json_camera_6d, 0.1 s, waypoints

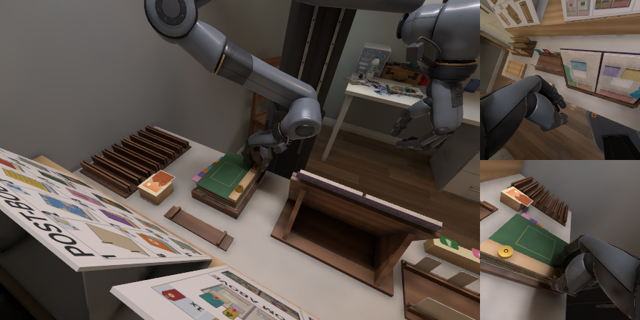R 49 13 669, -7 77 63, -76 -45 47, 28, tips 17 24 123, 26 69 124, 6 69 125, -13 40 66. L 366 -52 487, -19 41 89, -39 -87 32, 10, tips 17 -33 124, 25 -60 124, 6 -61 125, -14 -61 121. Base. Camera 513, 8 -77 -64
{"right": {"position": [0.049, 0.013, 0.669], "rotation": [-0.646, 0.448, -0.618, -0.760, -0.454, 0.465], "gripper": 0.028, "thumb": [0.017, 0.024, 0.123], "index": [0.026, 0.069, 0.124], "middle": [0.006, 0.069, 0.125], "ring": [-0.013, 0.040, 0.066]}, "left": {"position": [0.366, -0.052, 0.487], "rotation": [-0.902, 0.284, -0.326, -0.387, -0.866, 0.315], "gripper": 0.010, "thumb": [0.017, -0.033, 0.124], "index": [0.025, -0.060, 0.124], "middle": [0.006, -0.061, 0.125], "ring": [-0.014, -0.061, 0.121]}, "base": [0.000, 0.000, 0.000]}

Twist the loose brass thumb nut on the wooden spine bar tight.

{"right": {"position": [0.049, 0.013, 0.669], "rotation": [-0.651, 0.449, -0.611, -0.755, -0.460, 0.467], "gripper": 0.022, "thumb": [0.017, 0.029, 0.123], "index": [0.026, 0.065, 0.124], "middle": [0.006, 0.064, 0.125], "ring": [-0.013, 0.040, 0.066]}, "left": {"position": [0.366, -0.052, 0.487], "rotation": [-0.897, 0.289, -0.333, -0.394, -0.865, 0.311], "gripper": 0.011, "thumb": [0.016, -0.033, 0.124], "index": [0.024, -0.060, 0.124], "middle": [0.006, -0.060, 0.124], "ring": [-0.013, -0.061, 0.121]}, "base": [0.000, 0.000, -0.001]}
